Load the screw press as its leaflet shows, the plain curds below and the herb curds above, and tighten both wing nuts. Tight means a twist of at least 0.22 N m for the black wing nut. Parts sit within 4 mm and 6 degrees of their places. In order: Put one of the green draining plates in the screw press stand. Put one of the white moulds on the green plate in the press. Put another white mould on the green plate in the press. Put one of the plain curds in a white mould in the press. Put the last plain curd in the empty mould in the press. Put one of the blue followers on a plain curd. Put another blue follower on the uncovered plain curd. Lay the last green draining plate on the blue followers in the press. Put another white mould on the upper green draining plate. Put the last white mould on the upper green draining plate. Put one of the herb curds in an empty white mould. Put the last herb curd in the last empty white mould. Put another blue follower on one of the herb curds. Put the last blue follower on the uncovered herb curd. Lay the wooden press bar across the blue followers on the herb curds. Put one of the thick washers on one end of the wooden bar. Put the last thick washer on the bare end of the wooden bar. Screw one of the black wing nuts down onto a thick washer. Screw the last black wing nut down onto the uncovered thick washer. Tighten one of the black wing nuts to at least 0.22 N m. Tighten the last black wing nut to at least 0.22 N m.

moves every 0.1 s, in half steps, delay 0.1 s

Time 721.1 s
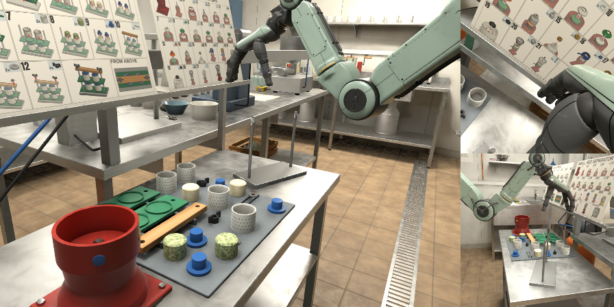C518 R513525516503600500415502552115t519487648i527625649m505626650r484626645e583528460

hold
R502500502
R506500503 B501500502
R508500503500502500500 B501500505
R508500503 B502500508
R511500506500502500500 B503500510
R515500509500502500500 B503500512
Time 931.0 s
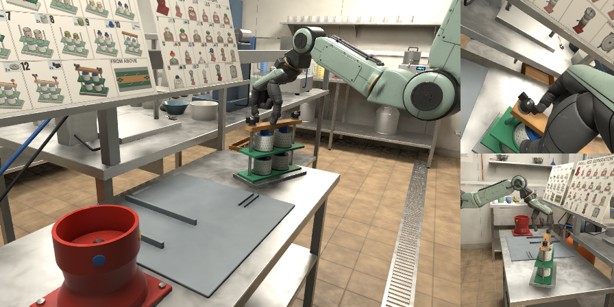C518 R526552506502600499437502577030t520522648i519591650m508552589r487549579e603519422

R497470508i501495499
R509454510
R530448525i500501500
R554452543i500503501
R570464558
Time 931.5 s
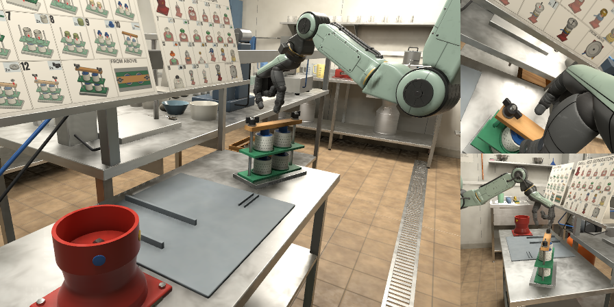C518 R532541512502600500437502577029t520522648i520589650m508552589r487549579e602518427

R576478565
R578496568
R578510568
R575528561
R566540553
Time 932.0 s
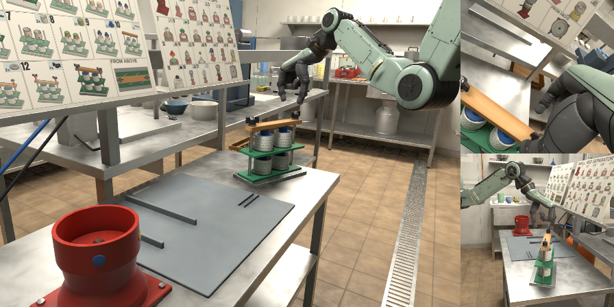C518 R554541530502600499437502577030t520522648i520590650m508552589r487549579e606516435

R548542538
R529540523
R513534510
R508524501502498498500
R521514497502488500500
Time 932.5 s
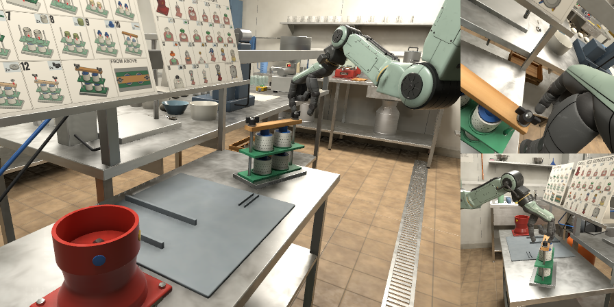C518 R562551536503600499436502577030t520522648i520590650m508552589r487549579e608516436

R535508494500478500500
R537504484500472500500
R529502474500470500500
R511502469500472500500
R497502469498472500500i500496499
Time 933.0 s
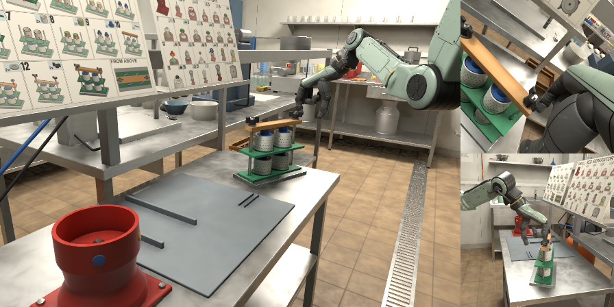C518 R569552531502600501417501556031t520522648i519593650m508552589r487549579e611517435

R482500473498470500500i501495499
R470500483498470500500
R464502498498470500500i501499500
R461502514498470500500
R467500531500470500500i500504501
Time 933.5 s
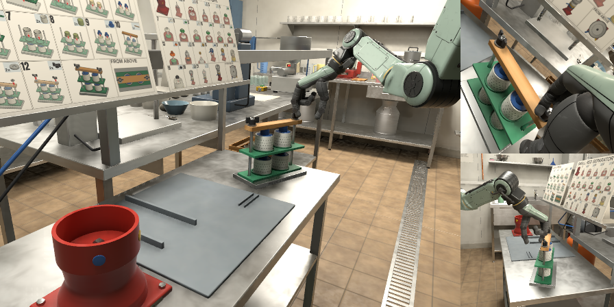C518 R561552530502600501405502531027t520522648i520584649m508552589r487549579e609515441

R475500541500472500500i500506501
R487500540500472500500i499508501
R498500538500474500500t500501501i499502501
R498498524500484500500t500505500i499497500
R494498511t500508500i499492500
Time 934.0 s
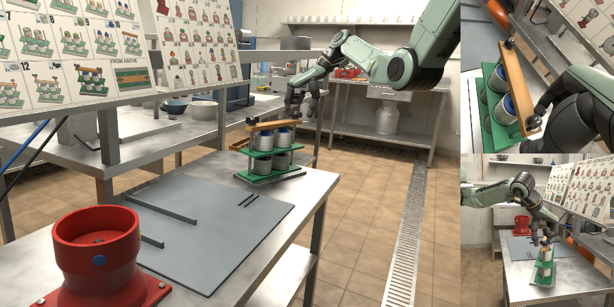C518 R559553537502600501400502509024t520525649i521585650m508552589r487549579e607508456

R491498503t500506500i498500500
R491498503t500504500
R492498501t500503500
R492500501t500504500
R494500499t500501500i500497500
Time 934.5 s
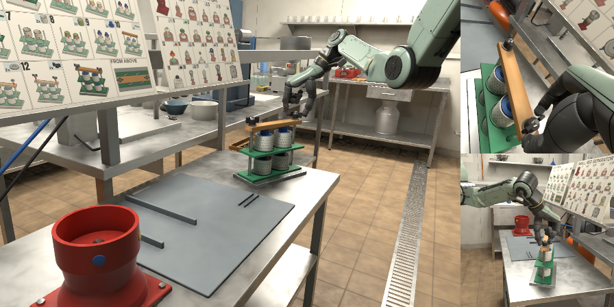C518 R557553537502600501401502510018t520531649i519586650m508552589r487549579e606508456

Rt500504499i501492499m500500499r500500499
Rt501509498i502487498m500500496r500500496
Rt501512497i502487497
R500500500500504500500t501509498i501492498m500500496r500500496
R498500500500524500500t502509498i501492498m500500496r500500497
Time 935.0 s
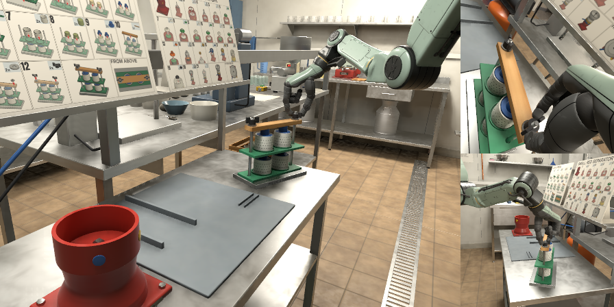C518 R556553537502600501401502514007t518537647i521576649m508552584r487549575e606508455

R498500498500544500500t502510498i501491498m500500496r500500497
R500498498500552500500t503510498i501491498m500500496r500501497
R500500498500554500500t503512497i501489497m500500496r500501497
R498500498502556500500m500500496r500501497
R498500498502556500500t504512497i502488497m500501497r500501497
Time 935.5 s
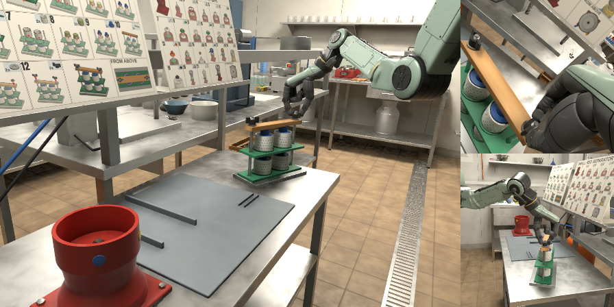C518 R557553537502600500420502560005t517539647i521575649m508552578r487550570e607514443

R500500500500554500500m500501498
R500500500500554500500
R498500500500554498500t504513497i501488496m500501499r499501499
R498500500500556498500
R498500500500556500500
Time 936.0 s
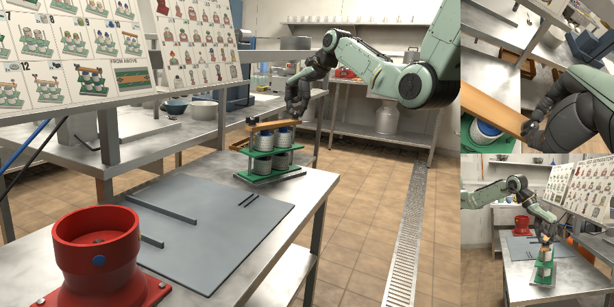C518 R557552537502600498456502590006t517539648i521574649m508554576r486551568e605517434

R500500500500552500500
R500500500500546498500
R500500500500538498500t505511497i501490497
R500500500502534498500t505506499i501495499
R500500500500532498500t505508499i501494499
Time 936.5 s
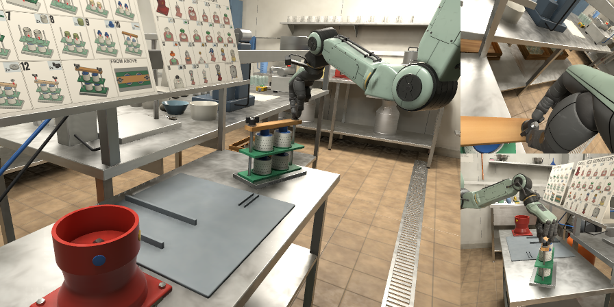C518 R557552537501600498499502600006t517539648i521575649m508554576r486551568e602517433

R500500500500532500500t505509498i501492498
R500502502500534500500t505510497i501491497
R498502502500534498500t505511497
R500502500500534498500t507510498i500493498
R500500500500534500500t509511497i500492498
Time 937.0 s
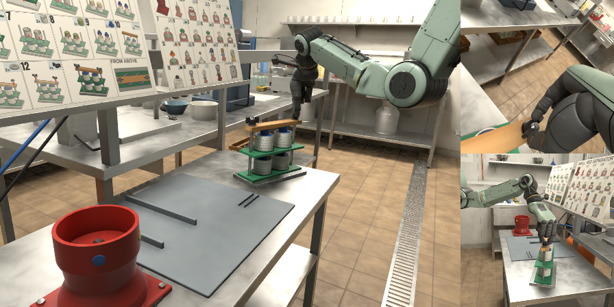C518 R557552537500600498530502595006t512538648i522574649m508554576r486551568e598515435

R502500500498532500500t512513498i500491498
R502500498500490500500t509512498i500490498
R502500498
Ri500490497
hold
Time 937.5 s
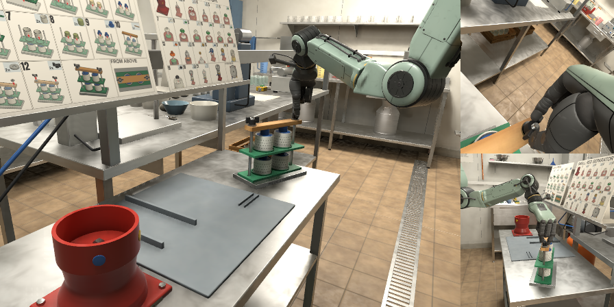C518 R557552537500600498528502596006t512538648i522573650m508554576r486551568e598515435

hold
R502500498500486500500t505508498i500494498
R502498498500472500500t501501500i500499500
R502494500500466500500t500499500i501500500
R500490500500466500500i500501500
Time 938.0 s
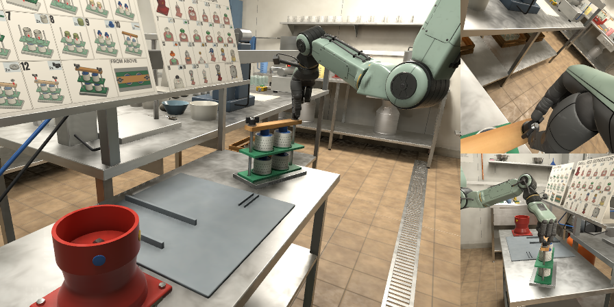C518 R557552537501600498507502600006t512538648i522574650m508554576r486551568e600516434

R500484500500468500500t499498500
R500480500500472500500t499500500
R496474497500480500500t503497500i499503500m500500502r500498505
R491468494500486502500t505497500i499504500m500498508r500499506
R489474494500482502500t506497500m500499506r501499506
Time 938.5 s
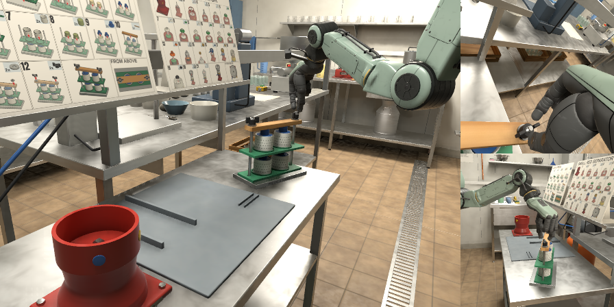C518 R556546537501600498487502599010t514535648i521577650m508553579r486550572e602516434

R489482492500476500500m500499508r501499506
R489486492500472500500t503499501m499500506r501499506
R489488492500470500500m499500506
R489490492500470500500m500500503
R487492492500472500500m500500502
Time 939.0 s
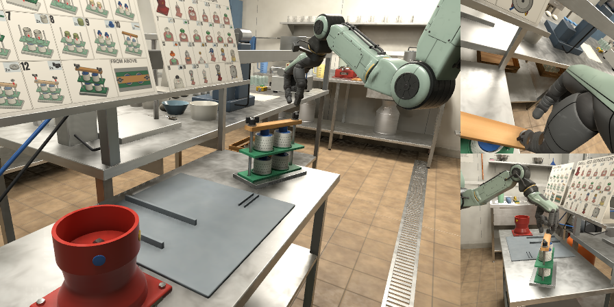C518 R553542535502600499461502592013t519533649i521579650m508552589r487549579e603516435

R485494491500472500500
R486496490498472502500
R486498490498470502500
R484498489500468500500
R484500489500468500500
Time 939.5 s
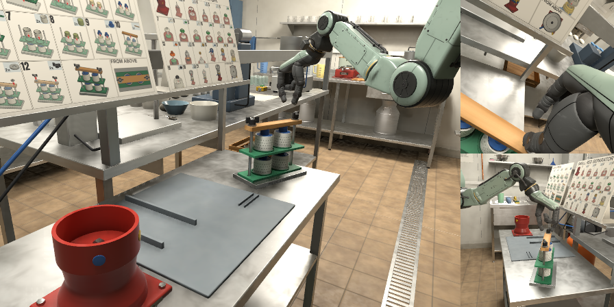C518 R548541532502600499436502577013t519533649i521579650m508552589r487549579e603515438

R484500489500468500500
R484502487500468500500
R486504488498468502500
R484504487498466502500
R482502487500464500500
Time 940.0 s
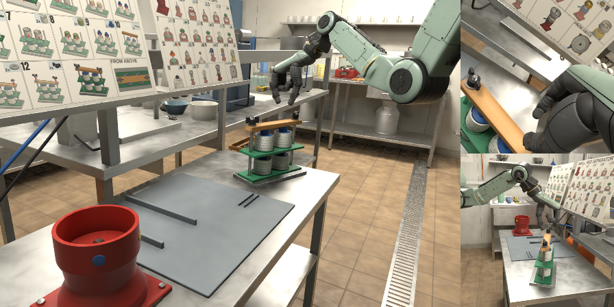C518 R543541528502600500413502550013t519533649i521579650m508552589r487549579e602514441

R484502487500464500500
R484502487500464500500
R482502487500464500500
R482504485498466502500
R482502487498466502500
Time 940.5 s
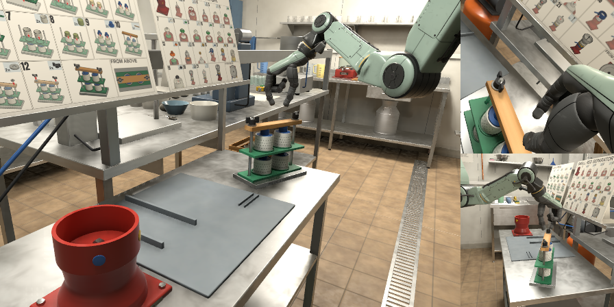C518 R538542524502600501401502517013t519533649i521579650m508552589r487549579e600511447

R482502487500464500500
R484504487500464500500
R484504487498464500500
R482502485498464500500
R482502487500464500500
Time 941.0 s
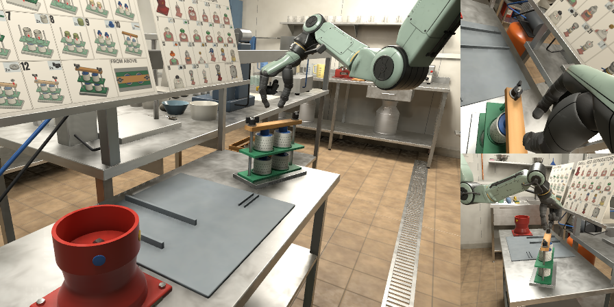C518 R533543520502600501401502485013t519533649i521579650m508552589r487549579e596507454

R482502487500464500500
R482502487500464500500
R482502487500466500500
R482504487498466500500
R482504487498464500500
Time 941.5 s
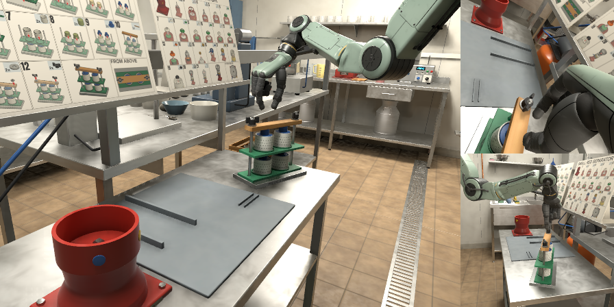C518 R527544516501600502414502449013t519533649i521579650m508552589r487549579e590502460

R482504487500464500500
R482504487500464500500
R482504487500464500500
R482504487500466500500
R484504485500466500500
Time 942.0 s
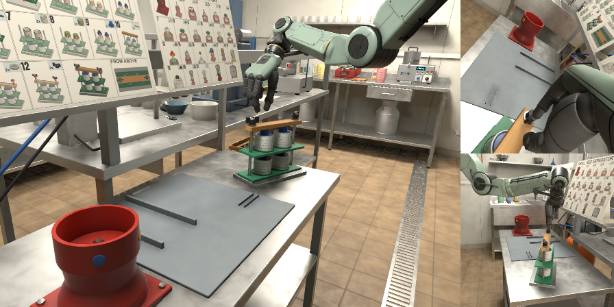C518 R523545513500600502434502425013t519533649i521579650m508552589r487549579e583496465

R484502485500464500500
R482504487500468500500
R477508482500480500500
R475512480
R484510485
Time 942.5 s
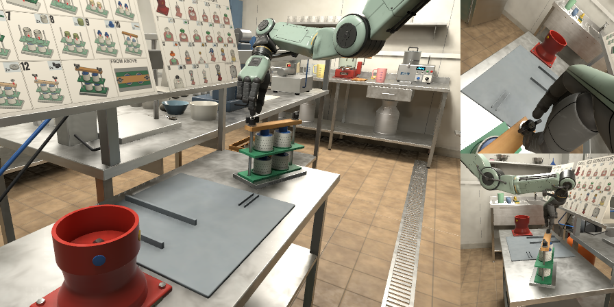C518 R517548507500600502453502412013t519533649i521579650m508552589r487549579e576491467

hold
R500500500500500500500
hold
hold
R500504500
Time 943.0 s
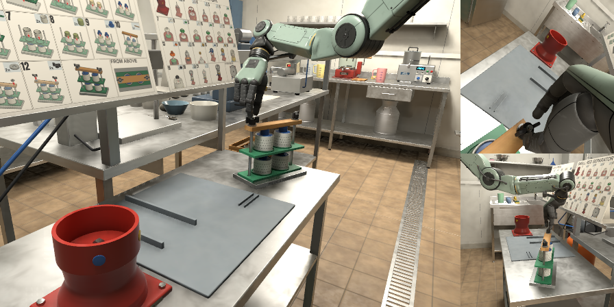C518 R516548507500600502453502412013t519533649i521579650m508552589r487549579e575491466

R500508498
R500510500
R502510500
R502510500
R500512500
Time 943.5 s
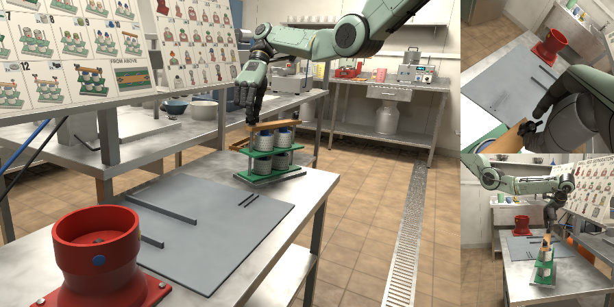C518 R517551507500600502453502412013t519533649i521579650m508552589r487549579e576491466

R500510500500502500500t500503500
R500506498500522500500t500502500
R500502498500544500500t500506499i500496499m500500499
R502498498500554500500t500501500i499500500m500501500
R502498498500554500500i500500501
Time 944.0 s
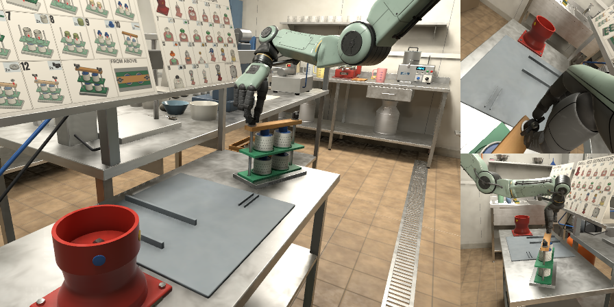C518 R517552507501600502431502428010t517535649i521578650m508552589r487549579e581498461

R500500498500554500500t503507498i501495499m500500499r500500499
R498500498502554502500t504514497i502488497m500500496r500500496
R500500498502554502500t504517495i502485495
R500500498500554500500t504516496m500500496r500500496
R500500498500554500500t504514496m500500496r500500497
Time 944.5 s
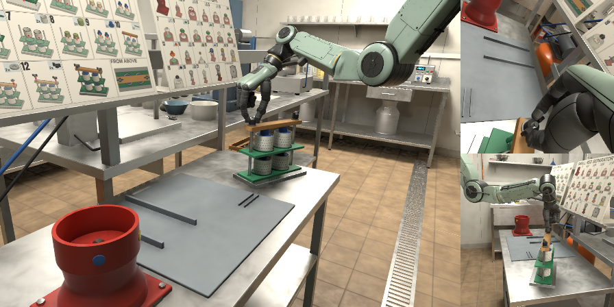C518 R517552508502600501404502472005t517539648i522575649m508553585r487549575e590508449

R498498498502556500500m500500496r499500497
R498500498502556500500i501488497m500500496r499500497
R498500500500552500500i501489497m500500496r500501497
R498500500500544500500
R498500500502538500500t504512497i501490497m500500497r500501497
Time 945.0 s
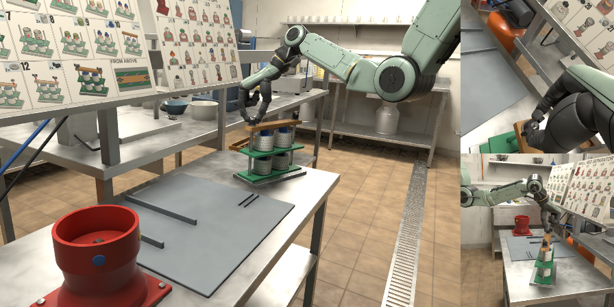C518 R517552508503600500402503521005t516539648i521574649m508553579r487550570e595514438

R498500500502534500500t504510498i501492498m500501497
R498500500500532500500t504509498i501493498r500501498
R498500500500534500500r500502499
R498500500502534498500t504508499i500495499
R498500500502532498500t504507499i500496499
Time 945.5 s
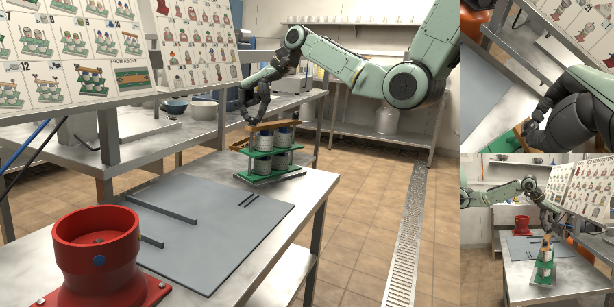C518 R517552508503600500414503551006t516538648i521574649m508554576r486552568e597516431

R498500500500532500500t504506499i500497500m500500501r500499501
R498500500500534500500t504505499i500498500m500499503r500499502
R498500500502534500500t505504499i500499499m500499504r500498503
R498500500502532500500t505503499i500499499m500499505r500499504
R498500500500532500500i499500500m500500505r500499504
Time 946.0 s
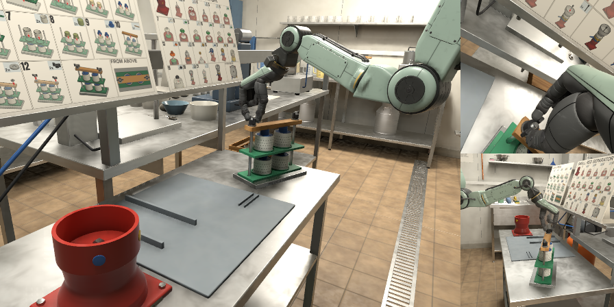C518 R517552508502600499434502575006t516538648i521575649m508553580r486550571e597517427

R498500500500534498500t505504499i500498500m500500504r500499504
R498500500500534498500t505508499i500495499m500500501r500499501
R498500500500532500500m500500497r500501498
R498500500500532500500t505507499i500496499r500501497
R498500500500534498500t505506499i500497499
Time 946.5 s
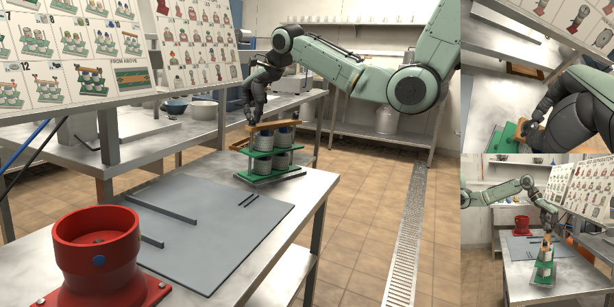C518 R517552508502600498464502593006t516538649i521575650m508553580r486550571e595517426

R498500500500534498500t505505499i500498500
R498500502500534498500t505504500i500499500m500500502r500499501
R498500500500532500500t505503500m500500503r500499503
R498500500500532500500t504503500m500500504
R500500500500534498500m500500503r500500503
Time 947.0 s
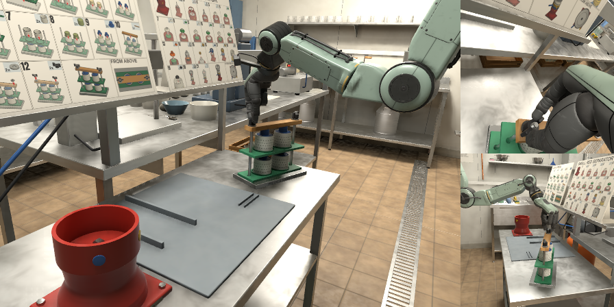C518 R518552508501600498491502600006t516538649i521575650m508552583r486549574e590516427

R498502502500534498500m500500503r500500503
R498502502500534498500t504500500
R500500500498534498500m500500502
R502500500498534500500t507501500r500499501
R502502498500534500500m500500502
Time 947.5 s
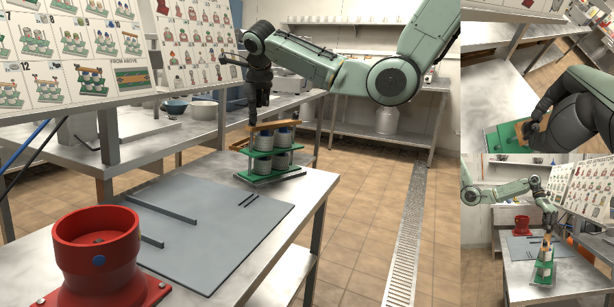C518 R517552509500600497525502597008t508536648i523574650m508552586r486549577e583513430

R503502496500534498500r500500501
R505500497498536498500i498500500
R505500497498538498500
R500498498500498500500
R502498498
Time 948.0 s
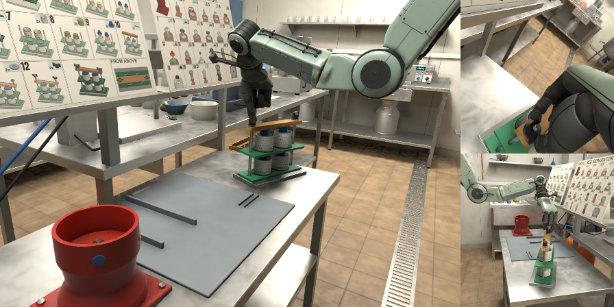C518 R517552509499600498537502593007t503537647i523574650m508552588r486549578e579511431

hold
hold
hold
hold
R502498498500490500500t513502501i499501500
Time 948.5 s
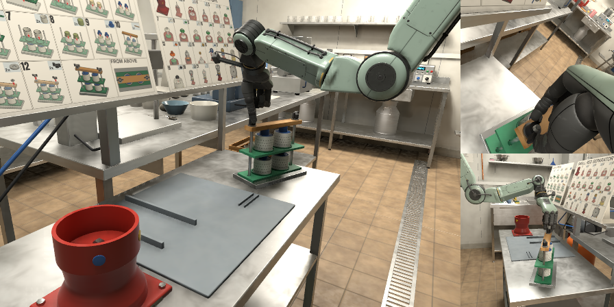C518 R517552509499600498537502593007t504536647i523574650m508552588r486549578e580511431

R502496498500474500500t513500501i499502500r500500501
R502492498500468498500t512496501i498507500m499500501
R500488500500468498500t510492501i497510500m499500502r500500502
R498480502500472500500t510491501i497511500m500500502
R500476500500476502500t510500501i498502500
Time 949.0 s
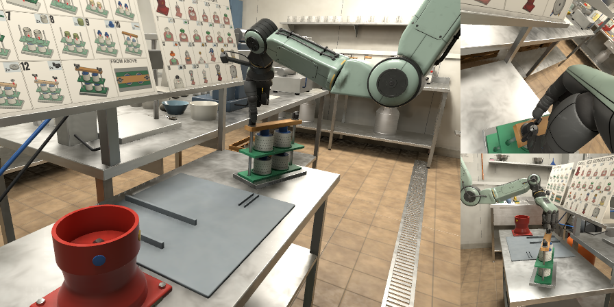C518 R517549509500600498506502600021t517528649i520584650m508552590r486549580e586514429

R506468499500486502500t508500500i499500500
R515454496t502497500i499502500
R534442489t499492500i500507500
R557438483498502498500t498490500i500510500
R573446477t499489500i500511500
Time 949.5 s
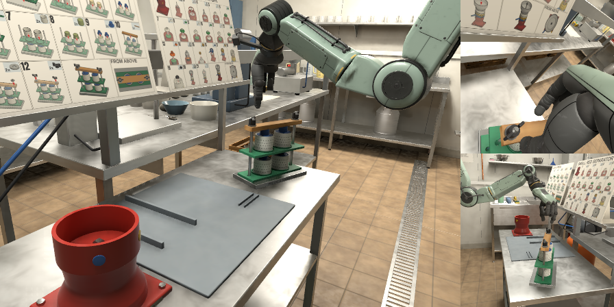C518 R527534506500600498502502600032t520521649i520592650m508552590r486549580e590515428

R581458477t499489500i500511500
R581482477499502496500t500489500i500511500
R574504480t500489500i500511500
R553522484t500489500i500510500
R532528491t500489500i500510500
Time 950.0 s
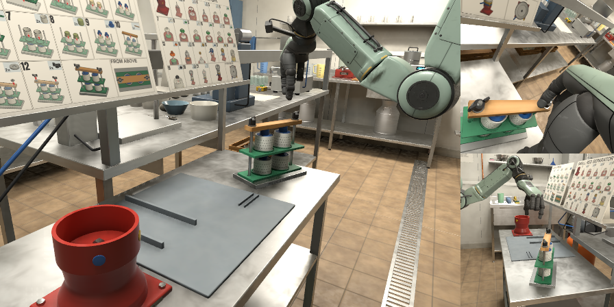C518 R544533501501600498503502600055t520505649i520608650m508552590r486549580e602519420

R515520496t500489500i500510500
Rt500489499i500510499
Rt500490498i500510498
Rt500493499
hold
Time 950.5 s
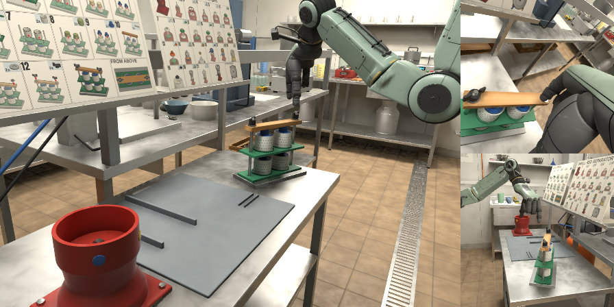C518 R546535500502600497503503600080t519489648i519624649m508552590r486549580e604519419

Rt500498500
hold
hold
hold
hold
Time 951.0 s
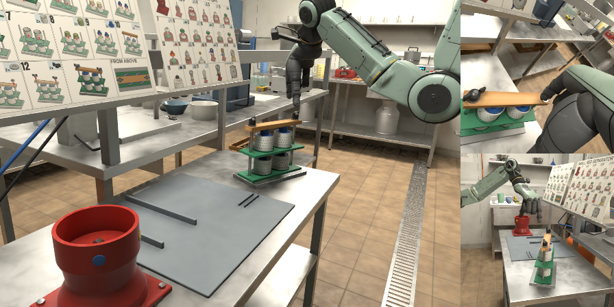C518 R546535500502600497503503600082t519487647i519625648m508552590r486549580e604519419

hold
hold
hold
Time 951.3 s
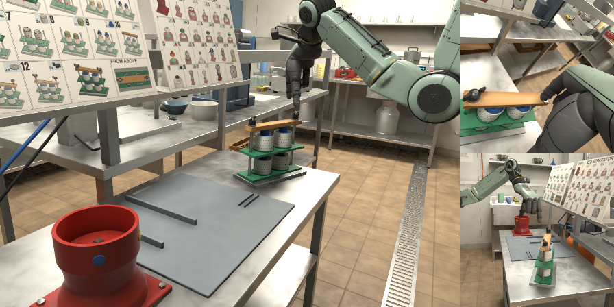C518 R546535500502600497503503600082t519487647i519625648m508552590r486549580e604519419

hold
hold
hold
hold
hold
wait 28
done
